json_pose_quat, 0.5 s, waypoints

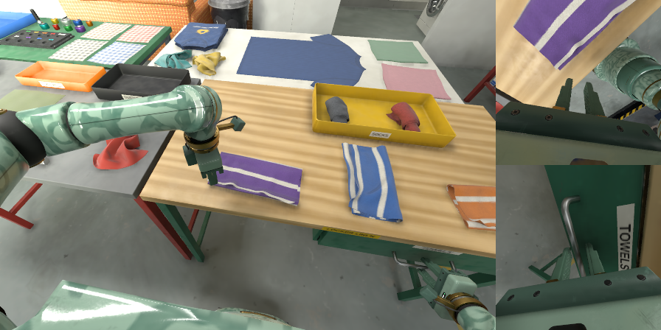R 358 -468 738, 79 0 -61, 61 -1 79, 27. L 418 157 962, 0 0 -100, -86 -50 0, 22. Base. Head 10 52. Camera 127 13 1405, 61 11 -79, 17 -99 0
{"right": {"position": [0.358, -0.468, 0.738], "rotation": [0.310, 0.637, 0.633, 0.312], "gripper": 0.027}, "left": {"position": [0.418, 0.157, 0.962], "rotation": [0.001, -0.867, 0.499, -0.001], "gripper": 0.022}, "base": [0.000, 0.000, 0.000], "head": [0.173, 0.907]}

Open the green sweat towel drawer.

{"right": {"position": [0.358, -0.467, 0.739], "rotation": [0.309, 0.638, 0.634, 0.310], "gripper": 0.010}, "left": {"position": [0.418, 0.157, 0.963]}}
